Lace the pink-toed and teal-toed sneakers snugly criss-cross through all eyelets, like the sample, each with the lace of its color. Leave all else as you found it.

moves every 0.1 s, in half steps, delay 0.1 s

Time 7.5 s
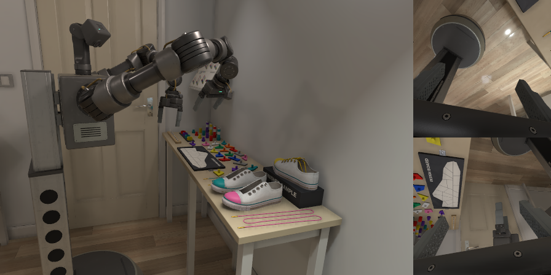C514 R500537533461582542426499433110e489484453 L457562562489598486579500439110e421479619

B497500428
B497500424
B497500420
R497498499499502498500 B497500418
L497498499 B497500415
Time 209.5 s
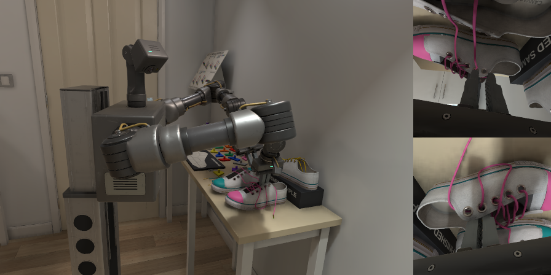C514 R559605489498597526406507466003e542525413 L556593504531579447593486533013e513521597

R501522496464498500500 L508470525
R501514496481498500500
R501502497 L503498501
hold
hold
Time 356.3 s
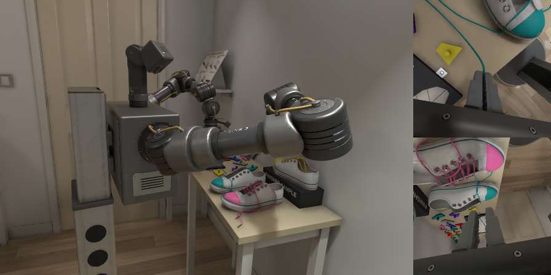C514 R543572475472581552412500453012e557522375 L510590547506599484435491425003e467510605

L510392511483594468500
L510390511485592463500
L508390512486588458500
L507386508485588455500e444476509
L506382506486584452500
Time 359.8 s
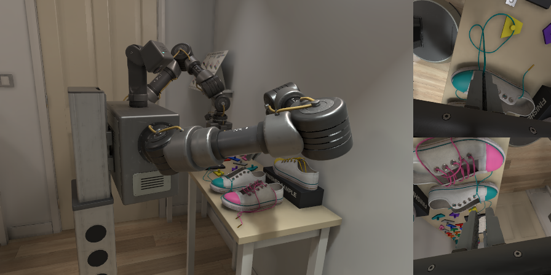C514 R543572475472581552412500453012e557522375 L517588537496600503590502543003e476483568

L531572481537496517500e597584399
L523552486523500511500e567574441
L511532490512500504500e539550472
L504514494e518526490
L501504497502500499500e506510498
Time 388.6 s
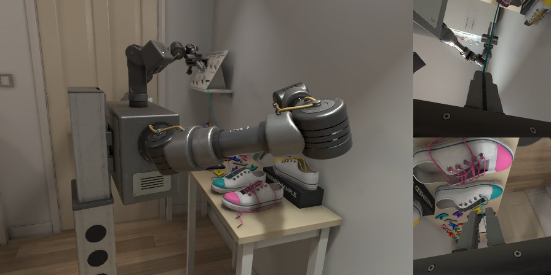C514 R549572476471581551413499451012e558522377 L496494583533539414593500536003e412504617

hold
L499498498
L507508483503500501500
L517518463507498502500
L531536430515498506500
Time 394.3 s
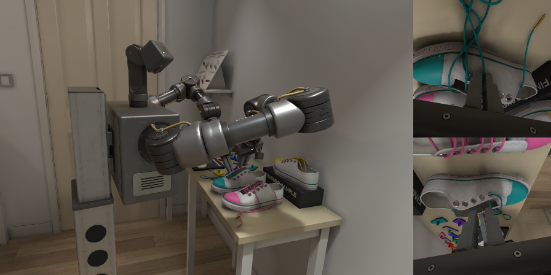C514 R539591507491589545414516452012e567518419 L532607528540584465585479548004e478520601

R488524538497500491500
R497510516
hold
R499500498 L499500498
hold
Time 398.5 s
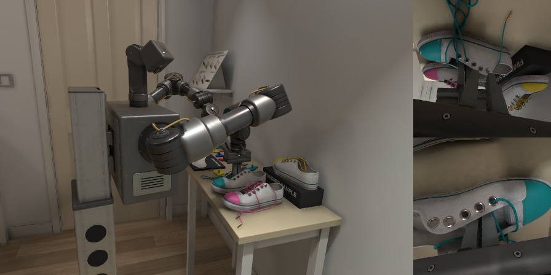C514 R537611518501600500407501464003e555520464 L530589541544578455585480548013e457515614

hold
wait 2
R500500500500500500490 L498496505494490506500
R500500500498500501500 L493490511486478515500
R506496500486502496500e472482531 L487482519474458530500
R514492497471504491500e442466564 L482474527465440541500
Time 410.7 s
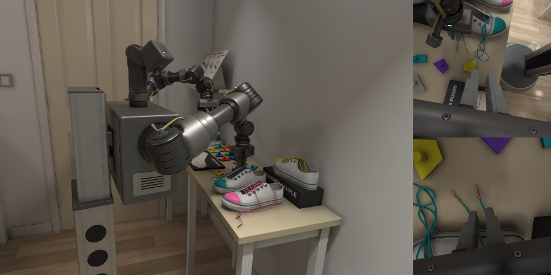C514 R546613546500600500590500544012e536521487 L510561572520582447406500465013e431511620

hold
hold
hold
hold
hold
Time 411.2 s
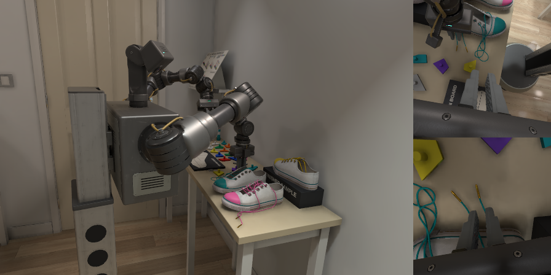C514 R546613546500600500590500544012e536521487 L510561572520582447406500465013e431511620

hold
hold
hold
hold
hold
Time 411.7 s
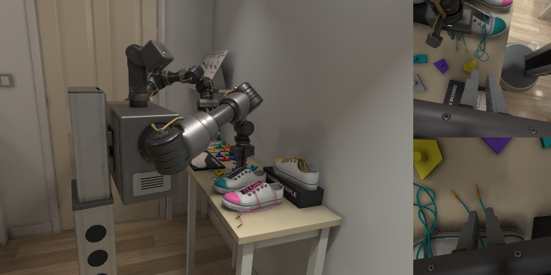C514 R546613546500600500590500544012e536521487 L510561572520582447406500465013e431511620

hold
hold
hold
hold
hold
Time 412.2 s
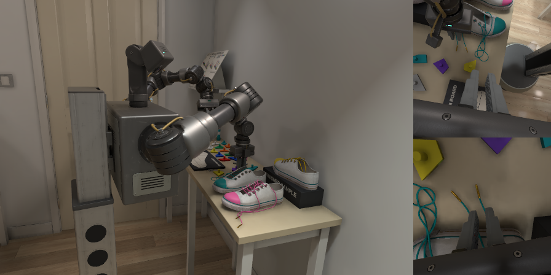C514 R546613546500600500590500544012e536521487 L510561572520582447406500465013e431511620

hold
hold
hold
hold
hold
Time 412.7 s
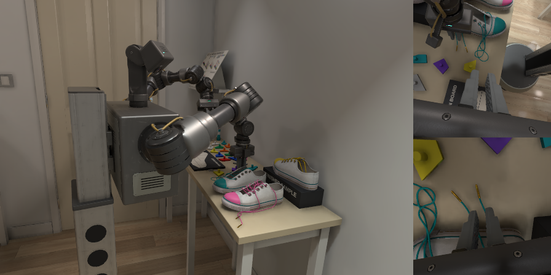C514 R546613546500600500590500544012e536521487 L510561572520582447406500465013e431511620

hold
hold
hold
hold
hold
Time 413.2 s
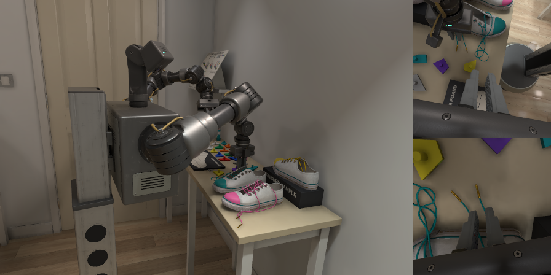C514 R546613546500600500590500544012e536521487 L510561572520582447406500465013e431511620

hold
hold
hold
hold
hold
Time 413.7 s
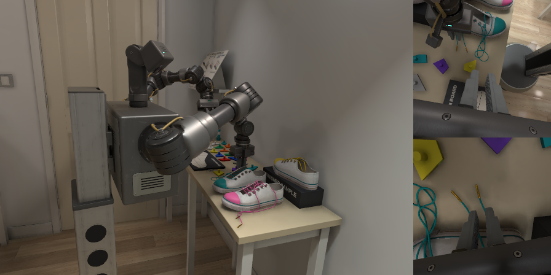C514 R546613546500600500590500544012e536521487 L510561572520582447406500465013e431511620

hold
hold
hold
hold
hold
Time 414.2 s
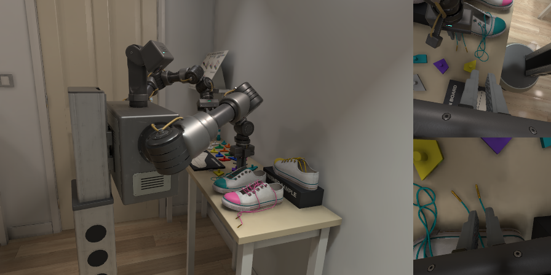C514 R546613546500600500590500544012e536521487 L510561572520582447406500465013e431511620

hold
hold
hold
hold
hold
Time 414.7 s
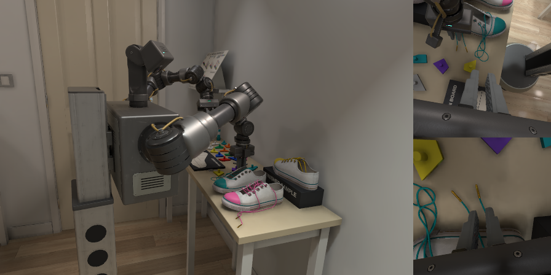C514 R546613546500600500590500544012e536521487 L510561572520582447406500465013e431511620

hold
hold
hold
hold
hold
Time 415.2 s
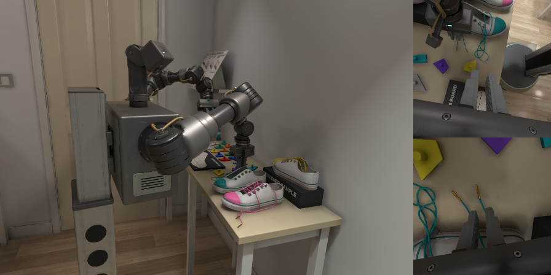C514 R546613546500600500590500544012e536521487 L510561572520582447406500465013e431511620

hold
hold
hold
hold
hold
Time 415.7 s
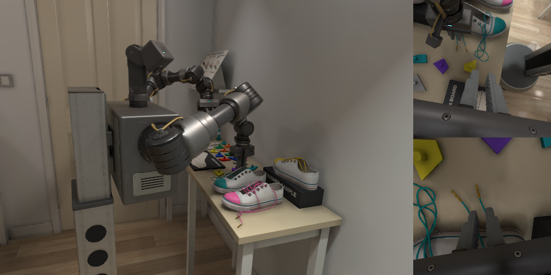C514 R546613546500600500590500544012e536521487 L510561572520582447406500465013e431511620

hold
hold
hold
hold
hold
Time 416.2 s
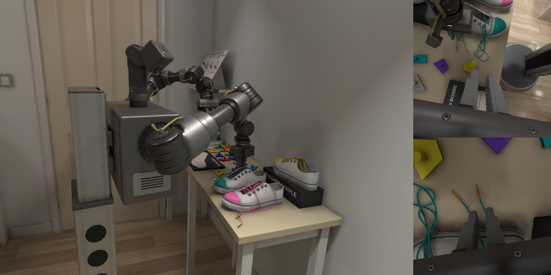C514 R546613546500600500590500544012e536521487 L510561572520582447406500465013e431511620

hold
hold
hold
hold
hold
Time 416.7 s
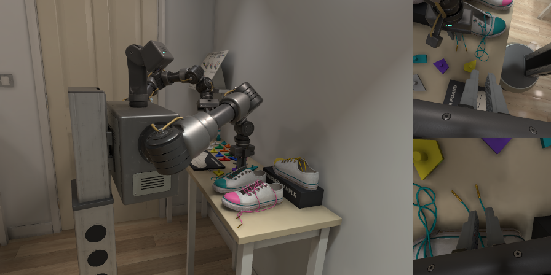C514 R546613546500600500590500544012e536521487 L510561572520582447406500465013e431511620

hold
hold
hold
hold
hold
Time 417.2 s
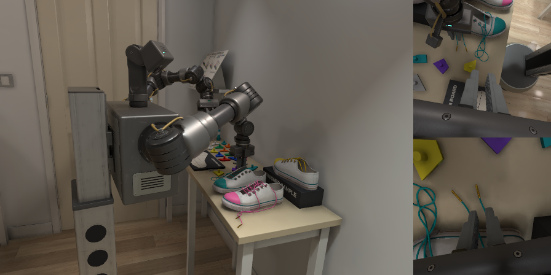C514 R546613546500600500590500544012e536521487 L510561572520582447406500465013e431511620

hold
hold
hold
hold
hold
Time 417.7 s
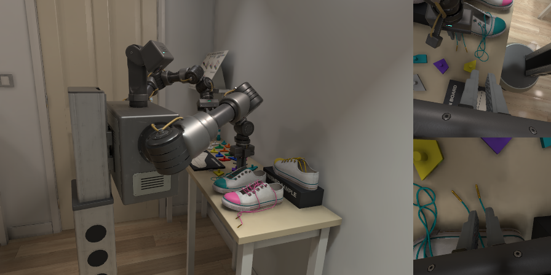C514 R546613546500600500590500544012e536521487 L510561572520582447406500465013e431511620

R496526506500498500500e504528507
R491548511e505550513
R491556511e503550514
R496540508
R498522501
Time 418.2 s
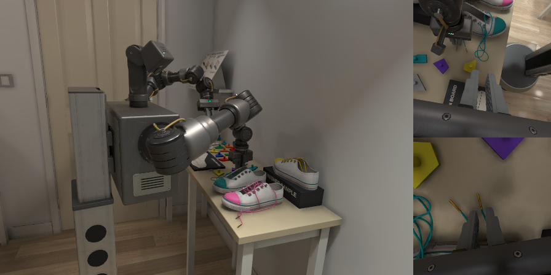C514 R545621548500600500589500545012e536528489 L510561572520582447406500465013e431511620

R499510498
hold
R502504499
R502504499500500500488
hold
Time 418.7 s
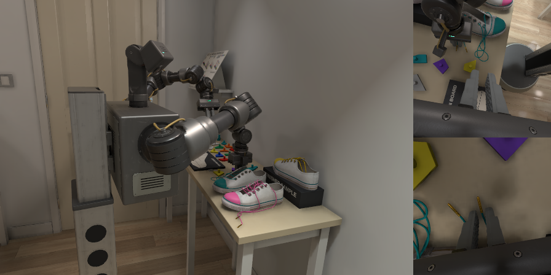C514 R544623548500600500589500545012e536530490 L510561572520582447406500465013e431511620

hold
hold
hold
R502496499
R502488499
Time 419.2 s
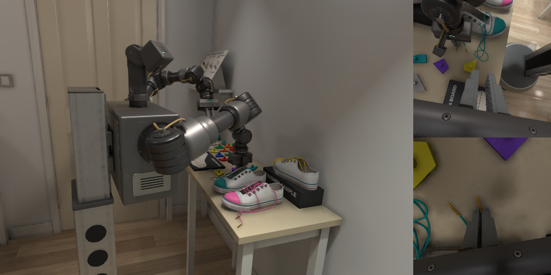C514 R544623548500600500589500545002e536530490 L510561572520582447406500465013e431511620

R500478500
R498472501
hold
R500490500
hold
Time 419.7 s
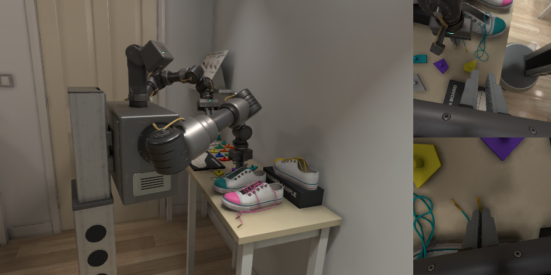C514 R544619548500600500589500545002e536527489 L510561572520582447406500465013e431511620

hold
hold
R501484497 L504508488500502500500
R502464493 L512520475497504499500
R507430483502500495500 L524540454497508499500
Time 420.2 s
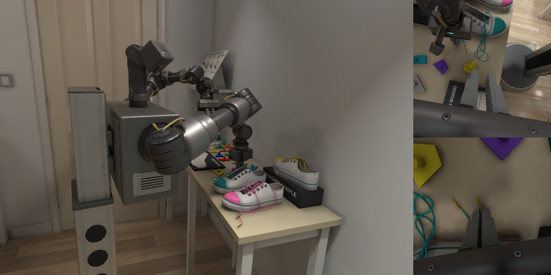C514 R545617548500600500589500545002e536526489 L510562571520582446406500466013e432511620

R512400468505500490500 L532552440497512499500e553514495
R517376452510502486500 L529548444497512499500
R518372435513502487500 L520532459
R509382415516502497500 L510514480
R497398399519500506500 L504504492500502500500
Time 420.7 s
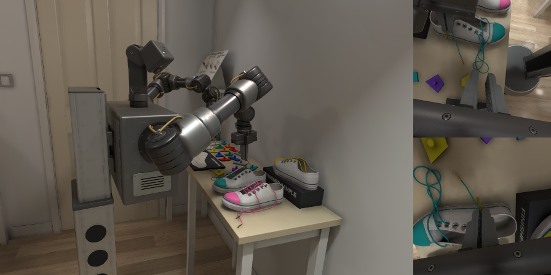C514 R548592538509599507589488543002e540507475 L516572560516581443404500473013e442515619

R490408385523500518500
R489410375527500523500 L501500497
R485412370527500524500
R483412370525500525500
R482412373525498525500e509508298
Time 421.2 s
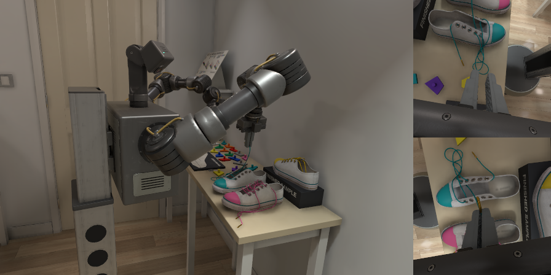C514 R546569509496596528591492541002e554496433 L517572559516581443404500474013e443515619

R485410374527498524500
R490406379529500524500
R497398387531500523500
R508388400533498523500
R518378411534498520500
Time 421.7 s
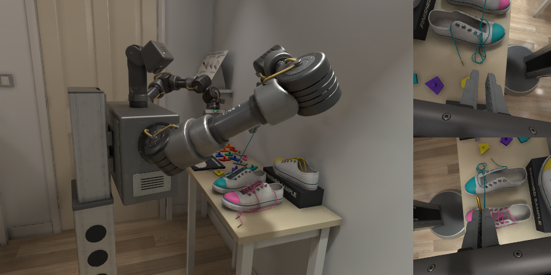C514 R543546480479584550592498540002e552501386 L517572559516581443404500473013e443515619

R524372416536498519500e459538398
R525372418538500519500e460536414
R525372418540500518500e463532430
R525374420537500517500
R524378422537498517500
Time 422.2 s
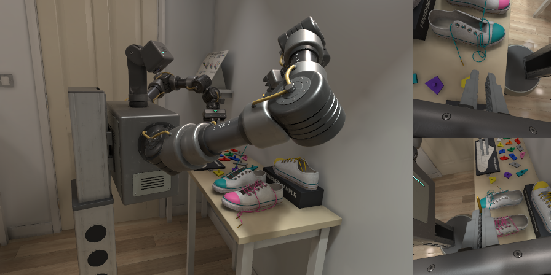C514 R549516460468561573592500540002e543511362 L516572559516581443404500473013e443515619

R522384429535498516500
R518406441527500512500
R514428455518500509500
R507454472510500505500
R504474486505500502500
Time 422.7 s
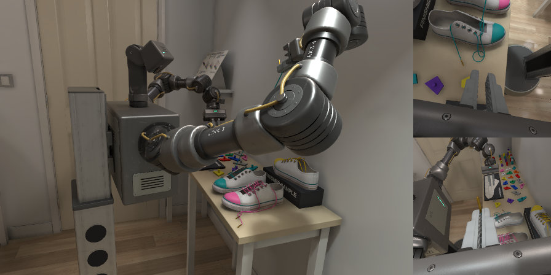C514 R553493445463539584591500541002e538513355 L517572559516581443404500473013e443515619

R502488495
hold
hold
hold
hold
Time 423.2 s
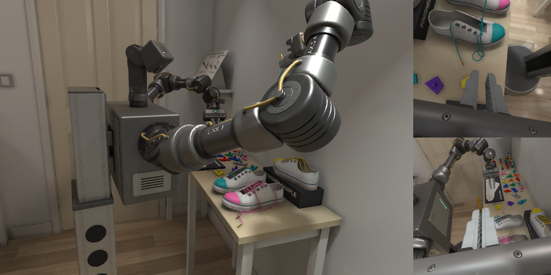C514 R554490444462537585591500541002e538512355 L517572559516581443404500473013e443515619

hold
hold
hold
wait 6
R498520507493500498500
R496546518485500494500
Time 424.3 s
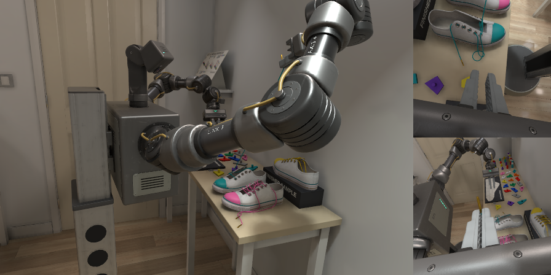C514 R554490444463538585591500541002e538512356 L517572559516581443404500473013e443515619

R493586534471500489500
R488618546458502483500
R487640555451502479500
R486648558448502478500e514466540
R486648558448502478500e519462550
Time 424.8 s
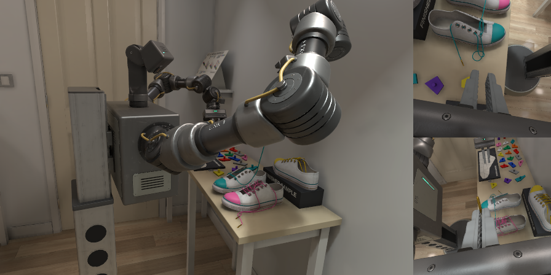C514 R552512452468561573592500540002e539509359 L517572559516581443404500473013e443515619

R487646555448504478500e524458566
R487642555451504479500e533458584
R486640560451504479500
R483634569454506482500
R481630580454508484500
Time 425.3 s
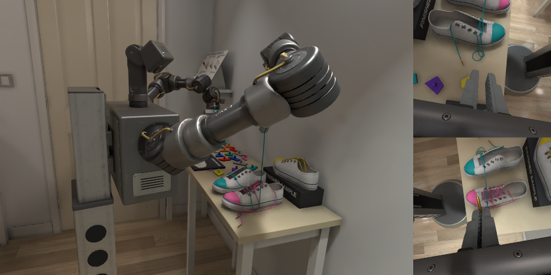C514 R549547466483590540593500537002e546499377 L516572559516581443404500473013e443515619

R479626587455508486500e537470690
R478622590457510485500e524482712
R478620592459510484500e508500721
R480618589456510483500
R485612581454506482500
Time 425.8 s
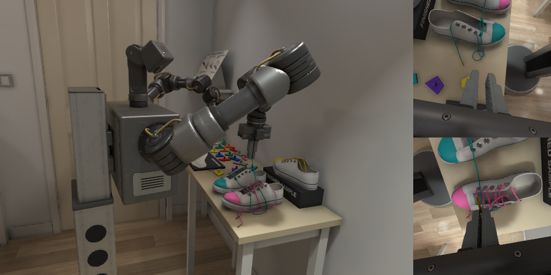C514 R544578486497600504595501530002e554494423 L517572559516581443404500473013e443515619

R492600570452504483500e435534719
R498580556459502486500e427534677
R500560542471502489500e438536629
R500538525483500493500
R502520512
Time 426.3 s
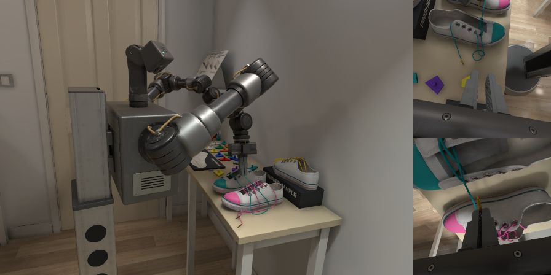C514 R542600502509595469596500527002e541502470 L516572560516581443404500473013e443515619

R501508504498500501500
hold
hold
hold
hold
R499500504500502500509
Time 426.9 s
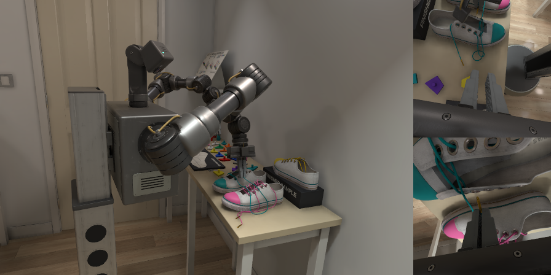C514 R542603504510593466596500527002e539505474 L516572559516581443404500473013e443515619

R499500509
R498502513
R498502513
R496504512
R496504512
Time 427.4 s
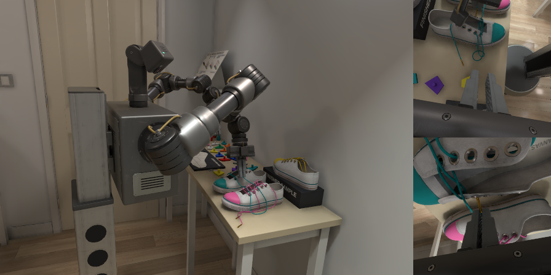C514 R542604506509593466597500526003e538506476 L516572559516581443404500473013e443515619

R496506512
R497506510502500499500
R498508507516500499500
R499508503532498500500
R500506500544498500500
